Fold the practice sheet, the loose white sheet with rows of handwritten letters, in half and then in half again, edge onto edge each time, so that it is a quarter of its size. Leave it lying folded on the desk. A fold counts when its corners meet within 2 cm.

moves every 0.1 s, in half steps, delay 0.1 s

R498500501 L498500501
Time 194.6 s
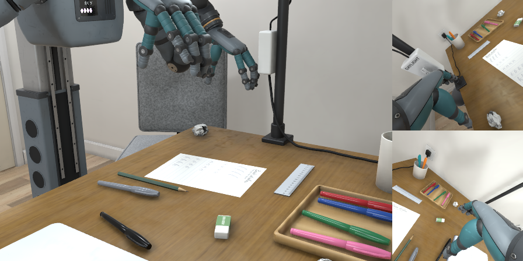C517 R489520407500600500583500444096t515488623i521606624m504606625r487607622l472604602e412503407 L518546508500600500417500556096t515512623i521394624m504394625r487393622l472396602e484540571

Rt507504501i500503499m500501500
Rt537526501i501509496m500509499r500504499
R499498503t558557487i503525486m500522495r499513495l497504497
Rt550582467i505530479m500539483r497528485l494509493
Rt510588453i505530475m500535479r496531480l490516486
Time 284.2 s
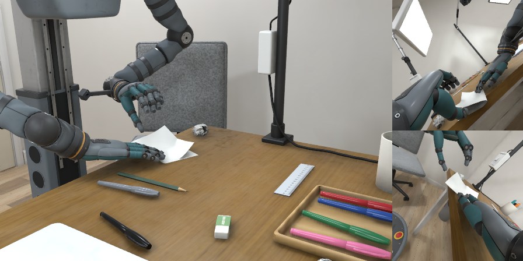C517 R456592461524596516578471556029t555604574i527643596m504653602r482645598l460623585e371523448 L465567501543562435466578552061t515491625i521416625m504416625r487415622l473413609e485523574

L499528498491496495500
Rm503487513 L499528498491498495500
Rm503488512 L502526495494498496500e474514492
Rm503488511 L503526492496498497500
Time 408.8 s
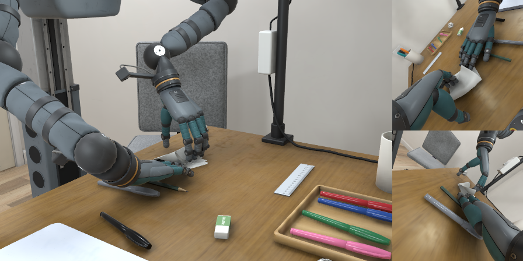C517 R477593431517597518543476587033t555604574i526647593m504657597r482646597l460623585e412521430 L487577474497600503438495579080t515501624i520406625m504407625r488405621l472404607e515497535

L503500496500508500500i500499500
L503502496500506500500i501499500m501499501
L504500498500506500500m501498501
L504500498500506500500i501498500
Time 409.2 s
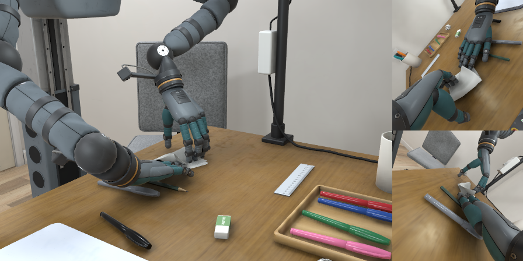C517 R477593431517597518543476587033t555604574i526647593m504657597r482646597l460623585e412521430 L488577473497600504443495582079t515501624i520407625m504407625r488405621l472404607e515496535

L503502496500506500500
L501502497500506500500i500499500m500498500
Lm500497500
L500500500501502502500
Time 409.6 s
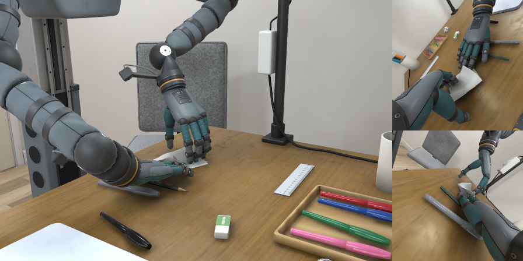C517 R477593431517597518543476587033t555604574i526647593m504657597r482646597l460623585e412521430 L489577472498600504446496584080t515501624i521405626m504407626r488405621l472404607e516495535

hold
Lm500497500
hold
L501502502500502500500i500501500
L503502501500504500500
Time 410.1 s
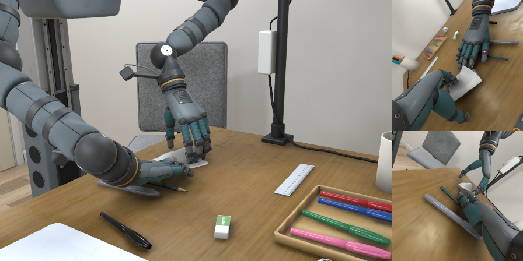C517 R477593431517597518543476587033t555604574i526647593m504657597r482646597l460623585e413521430 L489577472497600504447495585081t515501624i521405625m504406625r488405621l472404607e516495535

L504500498500506500500
L504500498500506500500m500497500
L504502500500506500500
L504502500500506500500
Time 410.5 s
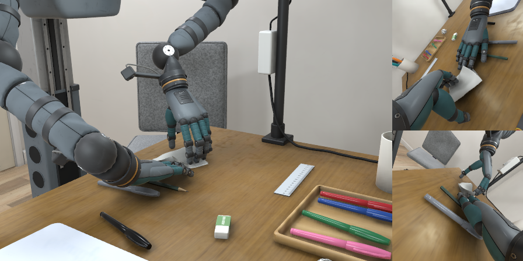C517 R477593431517597518543476587033t555604574i526647593m504657597r482646597l460623585e413521430 L489577471497600504450495586081t515501624i521406625m504405625r488405621l472404607e516494535

L504500498500506500500
L504500498500506500500
L503502501500506500500m500501500
L503502501500506500500i500499499
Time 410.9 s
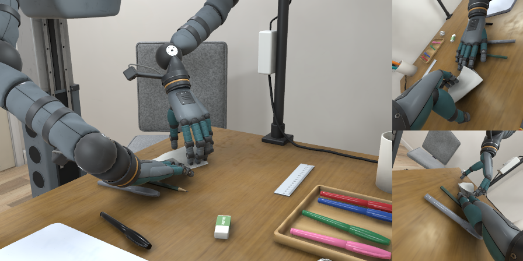C517 R477593431517597518543476587033t555604574i526647593m504657597r482646597l460623585e412521430 L490577470498600504454496589081t515501624i521407626m504404625r488405621l472404607e517493535

L504500500500506500500m500501500
L504500498501506502500i500498500m500501500
L502500499500506500500i500499500
hold
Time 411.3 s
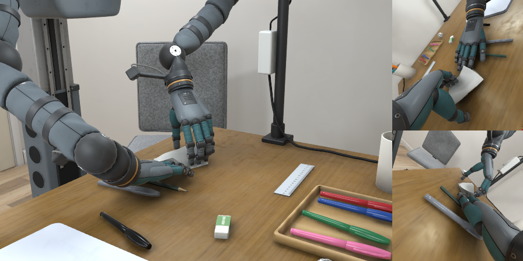C517 R477593431517597518543476587033t555604574i526647593m504657597r482646597l460623585e412521430 L491577470498600504458495591080t515501624i521406625m504406625r488405621l472404607e517492535

L501500502500500500500i500501500
hold
Lm499499500
L498502501500498500500
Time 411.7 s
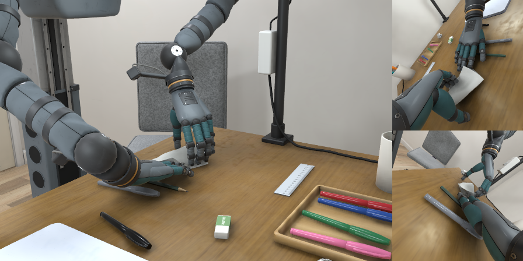C517 R477593431517597518543476587033t555604574i526647593m504657597r482646597l460623585e412521430 L491577470498600504460496591080t515501624i521406625m504406625r488405621l472404607e517492535

L497504499500494500500
L499504498500492500500
L499506498500490500500m500498500
L498504496500490500500
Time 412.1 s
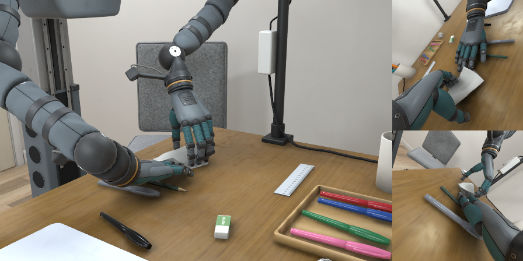C517 R477593431517597518543476587033t555604574i526647593m504657597r482646597l460623585e412521430 L491578469498600504457496590080t515501624i521407625m504407625r488405621l472404607e517493535

L498504496501490502500i500498500m500497501
L498504496501490502500
L498504496503490501500i500497500m500496501
L500506496i500496500
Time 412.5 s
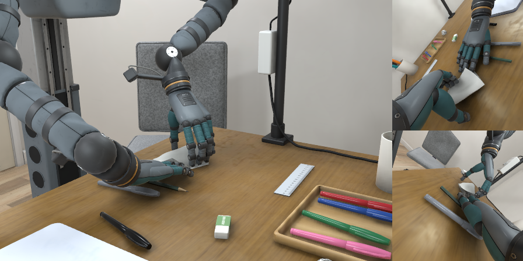C517 R477593431517597518543476587033t555604574i526647593m504657597r482646597l460623585e413521430 L491578468497600503450496586079t515501624i521408625m504408625r488405621l472404607e516495534

L499504498m500495501
L499504503501498502500i500499500m500493501
Li500501500m501492501
Lm501492501
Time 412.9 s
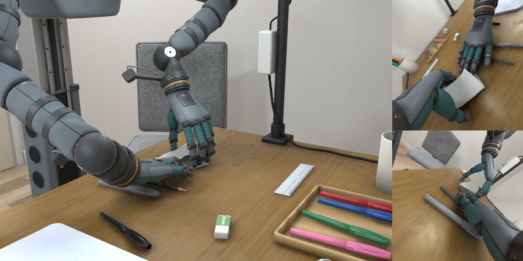C517 R477593431517597518543476587033t555604574i526647593m504657597r482646597l460623585e413521430 L491578468498600503447496585080t515501624i521404625m504409625r488405621l472404607e515495533

Li500501500m500491501
Li500501500
Lm500491500
Lm500491500
R498500501 Lm500491500
R497484499
R493478494 L499504503
